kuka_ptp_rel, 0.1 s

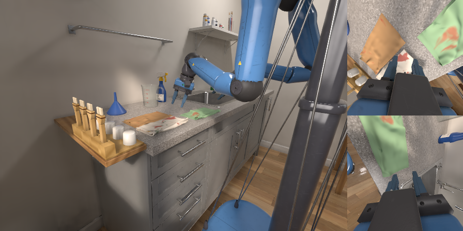R joints -28 -33 133 -19 -65 -60, 360 -141 1018, 64 1 -77, 77 2 64, 40. L joints -18 -7 119 -11 -96 -41, 435 141 1000, 31 9 -95, -79 -53 -31, 40. Torso joints 829. Base. Camera -114 772 1199, 64 -70 -31, -73 -68 1

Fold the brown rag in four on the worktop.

L: PTP_REL {A1 1.70, A2 1.44, A3 -1.50, A4 0.62, A5 -0.93, A6 2.29}
L: GRIP(42.0)
